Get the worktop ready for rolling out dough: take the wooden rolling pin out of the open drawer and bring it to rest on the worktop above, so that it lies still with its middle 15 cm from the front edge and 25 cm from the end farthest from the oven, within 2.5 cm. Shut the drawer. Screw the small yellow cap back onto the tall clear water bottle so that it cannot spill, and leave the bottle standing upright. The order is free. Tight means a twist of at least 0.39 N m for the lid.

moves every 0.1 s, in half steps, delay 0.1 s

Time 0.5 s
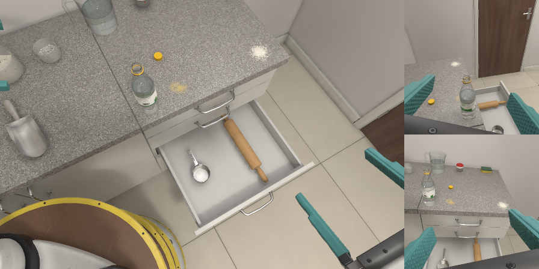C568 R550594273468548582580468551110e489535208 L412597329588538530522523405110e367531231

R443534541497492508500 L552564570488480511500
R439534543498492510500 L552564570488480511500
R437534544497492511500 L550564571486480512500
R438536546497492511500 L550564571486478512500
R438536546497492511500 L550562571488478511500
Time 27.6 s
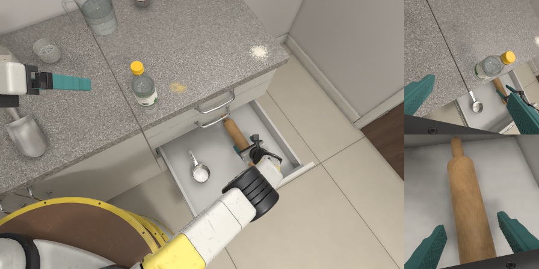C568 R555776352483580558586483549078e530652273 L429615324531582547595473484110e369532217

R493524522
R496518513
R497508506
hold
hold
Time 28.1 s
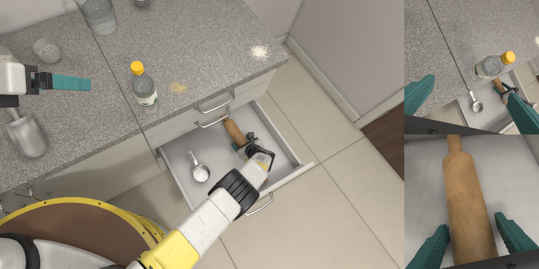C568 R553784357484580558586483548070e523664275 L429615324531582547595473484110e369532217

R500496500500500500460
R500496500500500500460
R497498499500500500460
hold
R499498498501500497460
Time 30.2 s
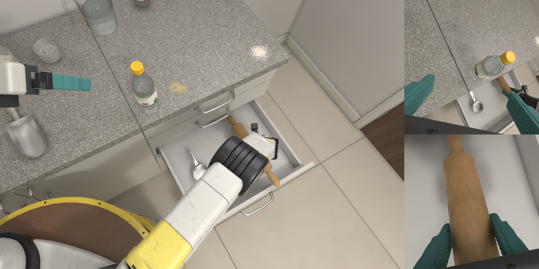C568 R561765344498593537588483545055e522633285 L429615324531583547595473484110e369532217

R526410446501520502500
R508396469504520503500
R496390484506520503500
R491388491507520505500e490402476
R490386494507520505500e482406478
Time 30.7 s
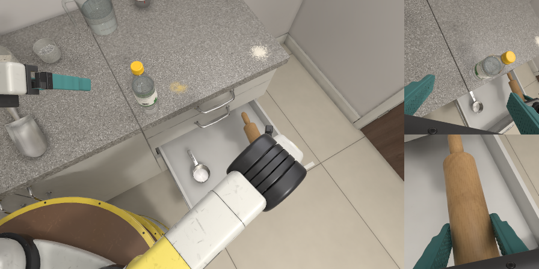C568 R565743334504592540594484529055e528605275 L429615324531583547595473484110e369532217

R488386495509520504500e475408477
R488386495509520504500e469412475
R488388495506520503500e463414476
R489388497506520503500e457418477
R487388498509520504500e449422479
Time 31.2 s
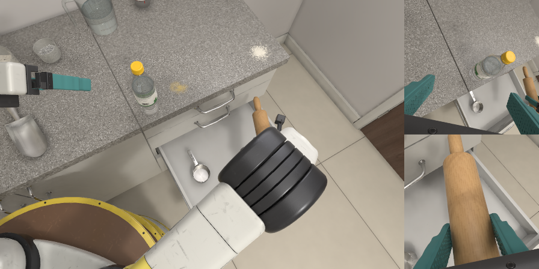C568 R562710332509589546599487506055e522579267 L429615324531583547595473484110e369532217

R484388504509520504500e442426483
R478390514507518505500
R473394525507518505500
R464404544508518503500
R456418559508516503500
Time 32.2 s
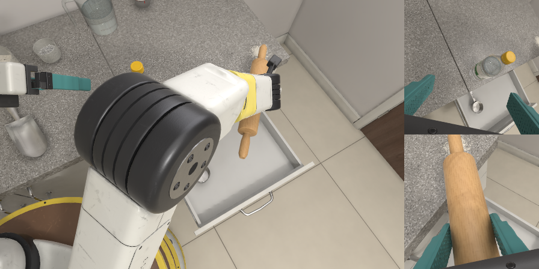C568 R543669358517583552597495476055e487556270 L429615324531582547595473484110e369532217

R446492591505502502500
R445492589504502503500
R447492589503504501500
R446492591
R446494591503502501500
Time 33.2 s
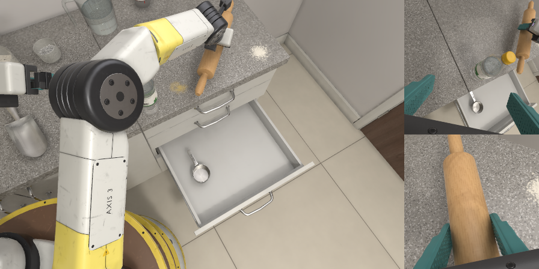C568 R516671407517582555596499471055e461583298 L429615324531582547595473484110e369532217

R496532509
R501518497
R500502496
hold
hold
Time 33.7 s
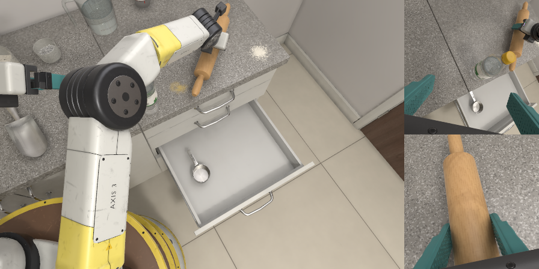C568 R514677410517581556596500470055e461589301 L429615324531582547595473484110e369532217

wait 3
R503494496
hold
hold
R500496496
hold
R498498496
R498502496
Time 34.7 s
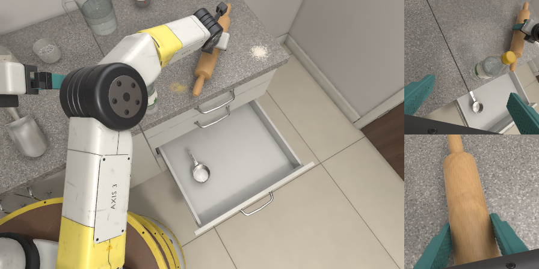C568 R515677410517581556596500470055e462589301 L429615324531582547595473484110e369532217

R497506495
R499506494
R500506496
R500506496
R498506496
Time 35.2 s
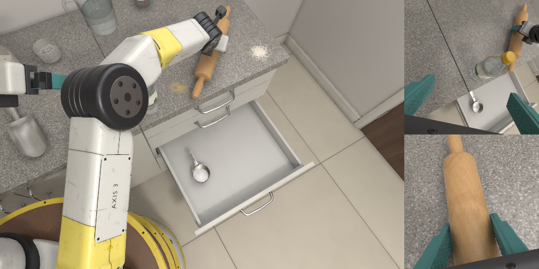C568 R515680410517581556596500470055e462589301 L429615324531582547595473484110e369532217

R498508496502500499500
R498496496500500500500
hold
hold
hold
R501496497
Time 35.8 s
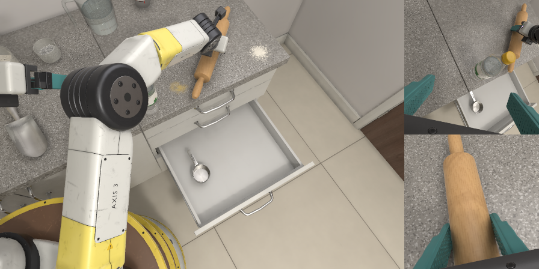C568 R514680410518581556595500470055e462589301 L429615324531582547595473484110e369532217

hold
R501498497500500500533
hold
hold
hold
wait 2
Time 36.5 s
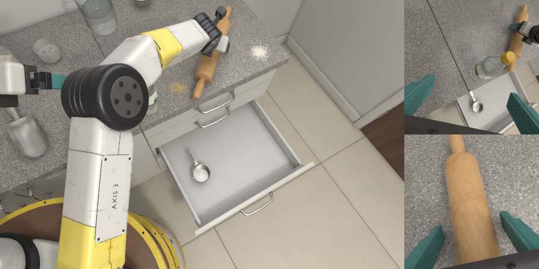C568 R515680410518581556596500470088e462589301 L429615324531582547595473484110e369532217

hold
hold
hold
R499498498500498500489
hold
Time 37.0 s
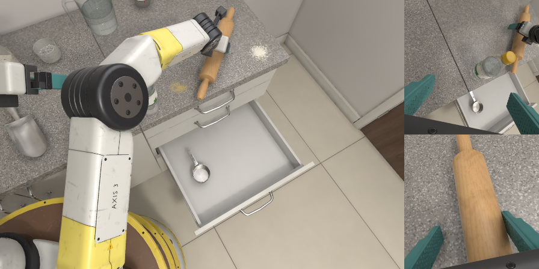C568 R515680410517581556596500470088e462590301 L429615324531582547595473484110e369532217

hold
hold
hold
hold
R499498498502500499490
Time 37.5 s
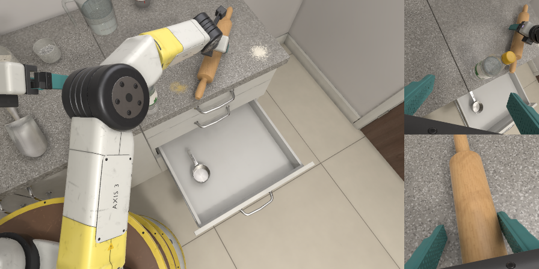C568 R515680410517581556596500471078e462590301 L429615324531582547595473484110e369532217

hold
hold
R501498497
R501498497500500500493
hold
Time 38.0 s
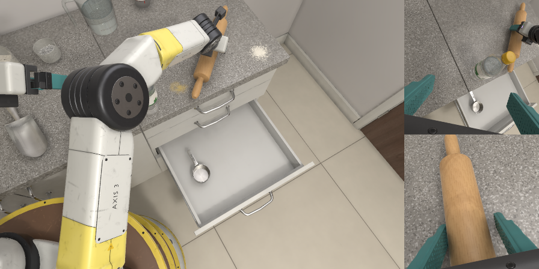C568 R514680410517581557596500471068e462589301 L429615324531582547595473484110e369532217

hold
hold
R499498498500500500496
hold
hold
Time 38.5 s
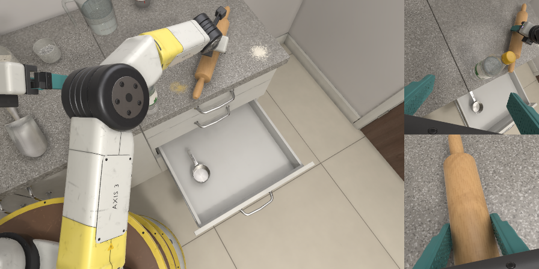C568 R515680410517581557596500471057e462589301 L429615324531582547595473484110e369532217

hold
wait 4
R496498497500500500507
hold
hold
hold
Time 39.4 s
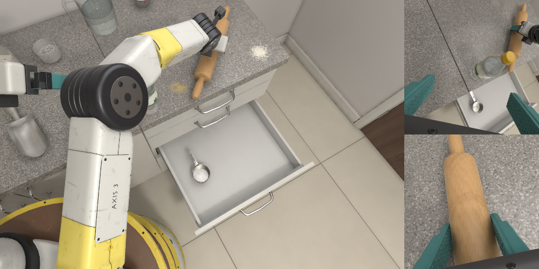C568 R514680410517581556596499471058e462589301 L429615324531582547595473484110e369532217

hold
hold
R501498497500500500524
hold
hold
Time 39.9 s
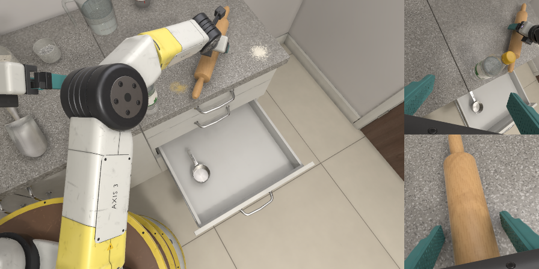C568 R514680410517581556596500471088e462589301 L429615324531582547595473484110e369532217

hold
hold
hold
hold
hold
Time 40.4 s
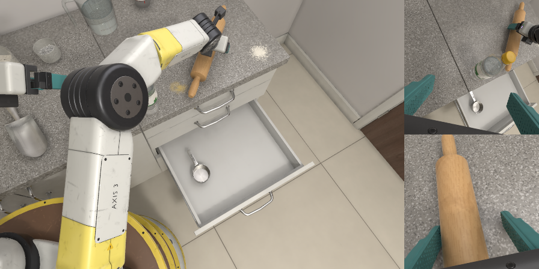C568 R514680410517581556596500471088e462589301 L429615324531582547595473484110e369532217

hold
hold
hold
R487486493500500500511
R476468483
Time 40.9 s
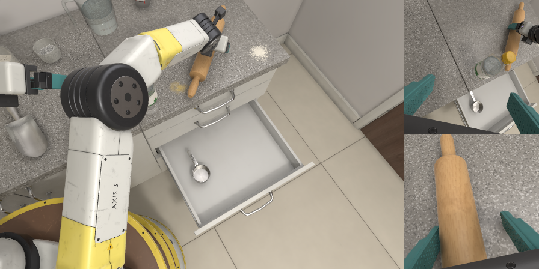C568 R514680409517581556596500471088e462589301 L429615324531582547595473484110e369532217

R473442469
R479426455500500500509
R495426437501498502500
R513442426501494502493
R537472420501488502500
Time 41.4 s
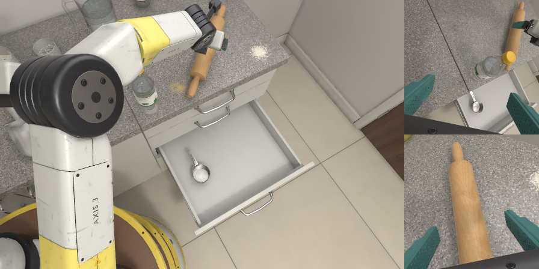C568 R509663398516580557596500473099e457572292 L429615324532582547595473484110e369532217

R553498416503484501493
R561510414503482501500
R561512414503482501495
R558516416503482501500
R555522415503482501494
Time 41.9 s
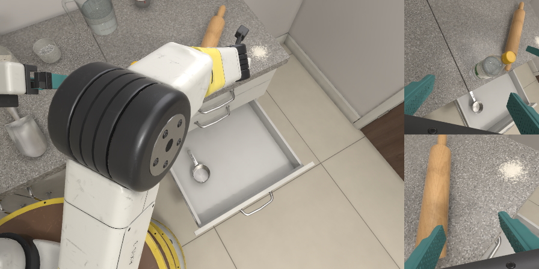C568 R524664375507579561599501487081e481557275 L429615324532582547595473484110e369532217

R551530415503484501500
R549536416503484501493
R545546418503484501500e564516471
R540552421503484501494e557522479
R535558423501484502500e558528481
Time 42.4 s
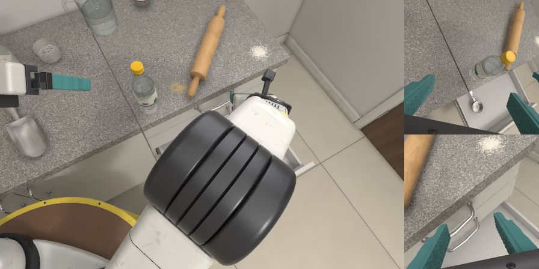C568 R537673354498577564600501501068e503557261 L429615324532582547595473483110e369532217

R533564424501486502494
R529568426503486501500
R528568429502486499493
R530566428502488499500
R529566426503488501494
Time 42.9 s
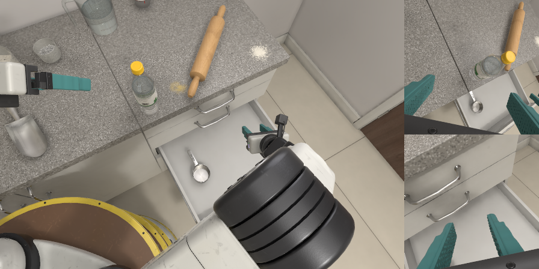C568 R547693332489576564599501516049e519566255 L429615324531582547595473483110e369532217

R529568426503488501500
R529568426502488499494
R529568426502486499500
R527568427503486501493
R528566429503488501500
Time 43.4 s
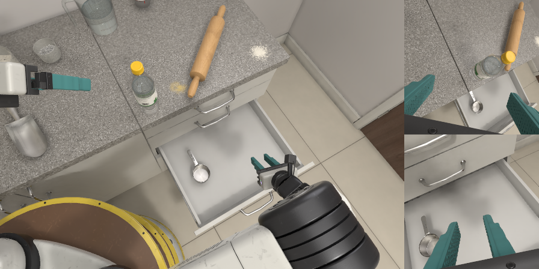C568 R556713312480574564596501528030e534581250 L429615324531582547595473483110e369532217

R530566428502488499494
R529566426502488499500
R527568427503488501494
R527568427503488501500
R528568429502488499493
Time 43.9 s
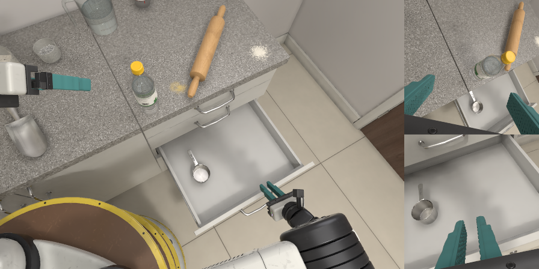C568 R564732291472573563592501540018e546600243 L429615324531582547595473483110e369532217

R525572435502488499500
R521580444502490499500
R513590464502494499500
R504596487500496500500
R495592503
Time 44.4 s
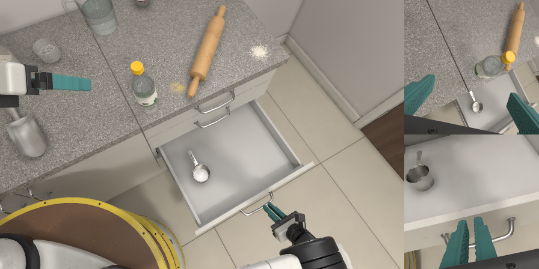C568 R570755277466571561588501548011e553625235 L429615324531582547595473484110e369532217

R492580511
R490556519501502497500e490556512
R488532520
R490512512
hold
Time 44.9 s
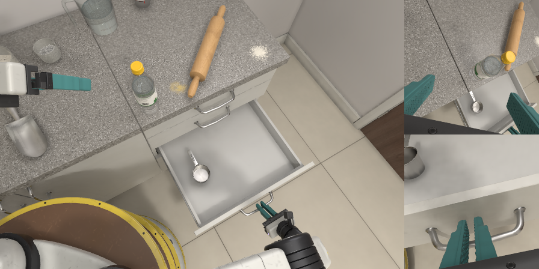C568 R567772281466571561587500549011e551644237 L429615324531582547595473484110e369532217

hold
R500498500
hold
hold
R496496505
R494496510
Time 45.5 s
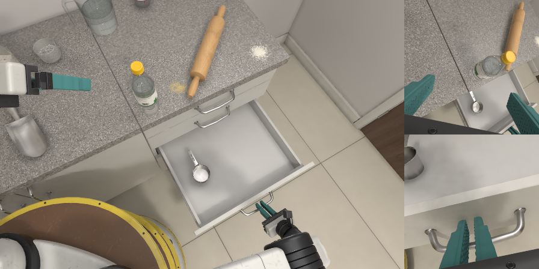C568 R567772281466572561588500548011e551644237 L429615324531582547595473484110e369532217

R493496513
R493496513
R493496513500498500500
R491498514
R488496520500500500500
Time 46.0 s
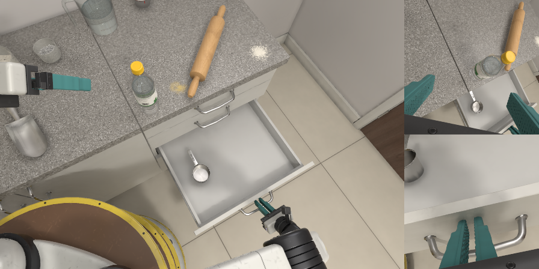C568 R566772284466572561587500549011e550644239 L429615324531582547595473484110e369532217

R484496526
R478496536
R472498546
R466498560
R460498570
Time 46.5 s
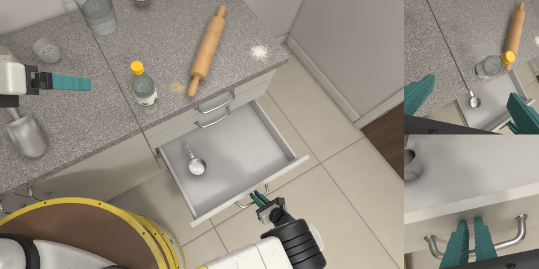C568 R562772292466572560587500549011e549642243 L429615324531582547595473484110e369532217

R452496581
R449496588
R448496590
R447496589
R447496589
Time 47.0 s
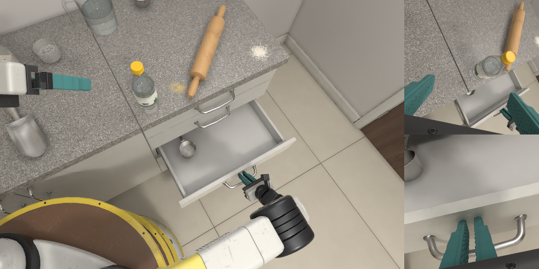C568 R549772315466572560587500549011e544641255 L429615324531582547595473484110e369532217

R447496589
R447496589
R447498589e461512554
R447498589
R447496589
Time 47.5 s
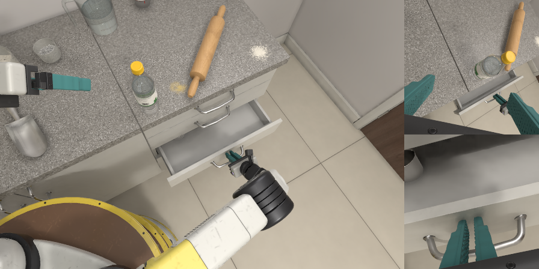C568 R536772339466572560587500549011e536642268 L429615324531582547595473484110e369532217

R449496583
R451496580
R457496570
R463496560
R472498546
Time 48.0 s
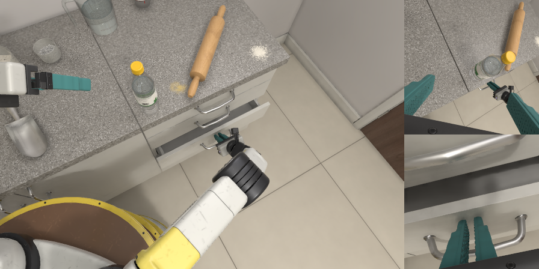C568 R524772360466572560587500549011e525646280 L429615324531582547595473484110e369532217

R479498533
R485498523
R489498517
R490498514
R491498514
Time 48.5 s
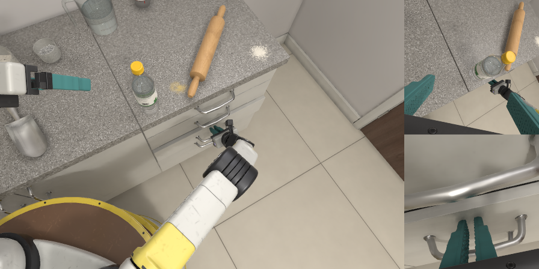C568 R519772368466572560587500549011e519649284 L429615324531582547595473484110e369532217

R491498514
R492498511
hold
hold
hold
hold
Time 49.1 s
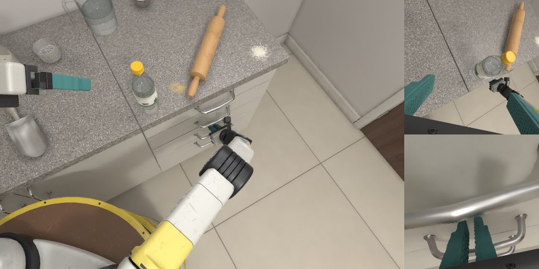C568 R518772371466572560587500549011e517650286 L429615324531582547595473484110e369532217

R507490483500500500506
R519480463499500498536
R531466443496500497500
R537452429494500497540
R542444424490500494540
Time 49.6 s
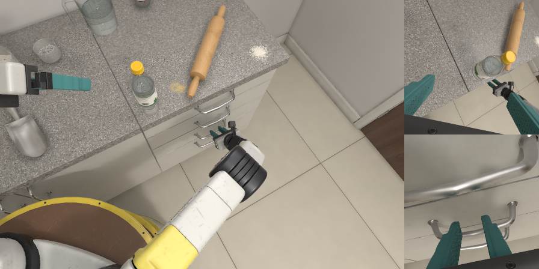C568 R523766362467574559587500548043e523642283 L429615324531582547595473484110e369532217

R539444428488498495540
R530454444488498495539e503434496
R521468462e496456502
R508484480496500497500e495480503
R501494493497500499500e496496505
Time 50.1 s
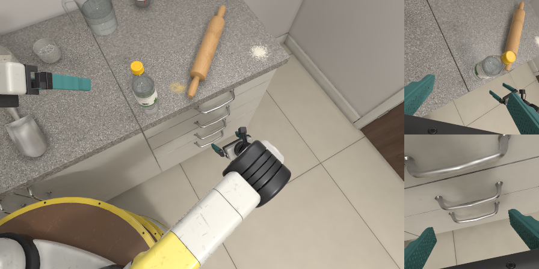C568 R532755347471579553587499549110e528622279 L429615324531582547595473484110e369532217

hold
hold
hold
hold
hold
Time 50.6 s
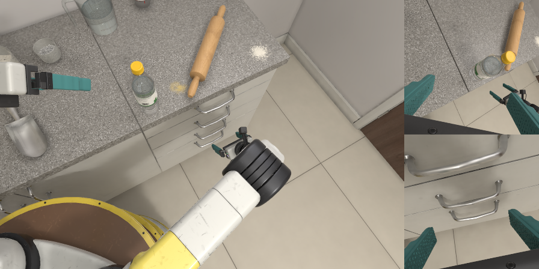C568 R531755347471580552587500549110e528621279 L429615324531582547595473484110e369532217

hold
hold
hold
hold
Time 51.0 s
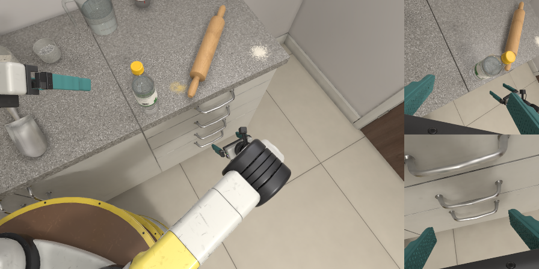C568 R531755347471580552587500549110e528621279 L429615324531582547595473484110e369532217

hold
hold
hold
hold
R497498499
done
